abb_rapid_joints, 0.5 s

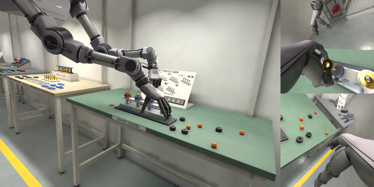R joints 32 -16 47 157 44 -164, 623 8 983, 0 0 -100, 100 0 0, 96, tips 15 -12 123, 26 105 124, 5 106 125, -16 106 122, -40 102 103. L joints 23 14 74 47 -83 -69, 537 281 1020, 0 0 -100, -42 91 0, 18, tips 15 -23 109, 23 -67 110, 5 -45 63, -12 -43 56, -28 -40 51. Torso joints 717. Base. Camera 756 -685 1235, -28 93 -23, 95 30 5
T_ROB_R: MoveAbsJ [31.7,-15.7,46.6,157.0,43.5,-164.4], vmax, fine, tool0;
T_ROB_R: g_MoveTo 96.0;
T_ROB_R: Set_thumb [15.0,-12.0,123.1];
T_ROB_R: Set_index [25.9,105.4,124.4];
T_ROB_R: Set_middle [5.0,106.2,125.3];
T_ROB_R: Set_ring [-16.1,106.2,121.7];
T_ROB_R: Set_little [-39.7,102.0,103.2];
T_ROB_L: MoveAbsJ [22.8,13.6,73.6,47.1,-83.4,-68.9], vmax, fine, tool0;
T_ROB_L: g_MoveTo 17.6;
T_ROB_L: Set_thumb [15.0,-23.5,108.6];
T_ROB_L: Set_index [22.7,-67.3,109.6];
T_ROB_L: Set_middle [5.0,-44.8,63.0];
T_ROB_L: Set_ring [-11.8,-42.8,55.5];
T_ROB_L: Set_little [-27.8,-40.3,51.1];
Set_torso [717.1];
Set_base [0.0,0.0,0.0];

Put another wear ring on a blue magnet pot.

T_ROB_L: MoveAbsJ [22.9,12.8,70.1,46.7,-80.8,-71.3], vmax, fine, tool0;
T_ROB_L: g_MoveTo 2.7;
T_ROB_L: Set_thumb [16.5,-31.9,105.4];
T_ROB_L: Set_index [21.8,-59.3,106.7];
T_ROB_L: Set_middle [5.0,-44.4,63.0];
T_ROB_L: Set_ring [-11.6,-42.5,55.8];
T_ROB_L: Set_little [-27.6,-40.4,51.1];
Set_base [0.0,0.1,0.0];
